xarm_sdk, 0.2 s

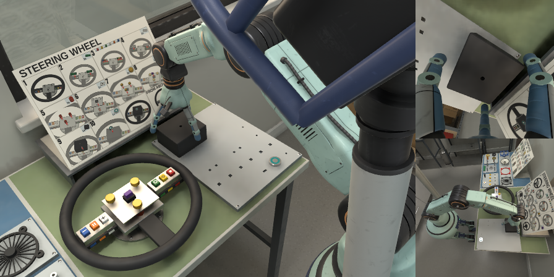R 597 -94 68, 0 0 -100, 100 -8 0, 142, tips 0 -82 147, 71 41 147, -72 41 147. Base. Camera -84 494 823, 51 -53 -68, -75 -66 -5
arm.set_servo_cartesian([597.1, -94.0, 68.2, 179.9, 0.0, 85.3])
arm.set_gripper_position(850)
arm.move_thumb(0.0, -82.0, 147.0)
arm.move_index(71.2, 41.3, 146.8)
arm.move_middle(-71.5, 41.1, 146.9)
base.move(0.0, 0.0, 0.0)

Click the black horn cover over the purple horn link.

arm.set_servo_cartesian([597.1, -94.0, 63.2, 179.9, 0.0, 85.3])
arm.move_thumb(0.0, -82.6, 146.6)
arm.move_index(71.2, 41.3, 146.9)
arm.move_middle(-71.5, 41.0, 147.0)
base.move(0.0, -0.1, 0.0)
